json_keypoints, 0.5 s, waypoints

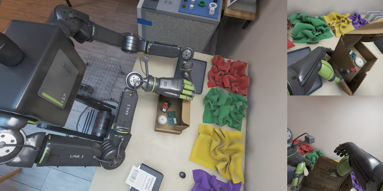R 533 103 1033, 59 12 -80, 80 -3 59, 64, tips 15 7 125, 21 87 125, 4 84 125, -13 85 122, -28 87 110. L 542 151 859, -46 -58 -67, -89 34 32, 84, tips 15 3 125, 24 -96 125, 6 -96 125, -10 -41 66, -22 -39 60. Base. Camera 423 -176 1615, -8 36 -93, 98 18 -1
{"right": {"points": [462.2, 88.0, 1128.6, 499.5, 103.8, 1008.1, 567.3, 101.3, 1058.2], "thumb": [14.9, 6.6, 124.7], "index": [20.6, 87.4, 125.3], "middle": [4.1, 84.4, 125.4], "ring": [-12.7, 84.6, 122.3], "little": [-27.8, 87.4, 109.6]}, "left": {"points": [597.2, 221.4, 939.4, 495.4, 169.0, 876.1, 587.9, 133.8, 842.6], "thumb": [15.1, 3.1, 124.5], "index": [23.9, -96.3, 125.3], "middle": [6.5, -96.3, 125.4], "ring": [-9.6, -40.6, 65.8], "little": [-21.6, -39.2, 59.5]}, "base": [0.0, 0.0, 0.000]}

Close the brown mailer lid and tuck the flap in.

{"right": {"points": [539.3, 67.8, 1130.4, 509.5, 112.8, 1014.5, 596.9, 110.7, 1024.7], "thumb": [15.0, 5.7, 124.8], "index": [20.5, 88.3, 125.2], "middle": [4.1, 88.2, 125.0], "ring": [-12.8, 88.7, 121.2], "little": [-27.4, 90.8, 108.3]}, "left": {"points": [596.4, 221.1, 937.1, 501.9, 166.1, 870.6, 581.0, 136.1, 842.7], "thumb": [10.0, -2.6, 125.0], "middle": [6.6, -96.0, 125.2], "ring": [-9.7, -40.6, 65.8], "little": [-21.4, -39.2, 59.2]}, "base": [-0.1, 0.0, 0.000]}
